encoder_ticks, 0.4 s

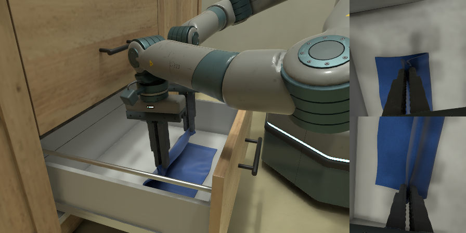R joints 67 -18 -96 60 75 -82 -10, 495 248 184, -9 0 -100, 100 0 -9, 6. L joints 29 57 -38 100 63 -95 119, 500 449 184, -9 0 -100, 100 0 -9, 7. Torso joints 151. Camera 279 958 558, 32 -85 -42, -94 -35 0
2811,1841,960,2732,2901,1120,1937,6,2374,2694,1614,3189,2768,967,3404,7,151

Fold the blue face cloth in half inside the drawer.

2785,1831,976,2685,2939,1106,1891,6,2382,2678,1596,3157,2785,925,3395,7,150
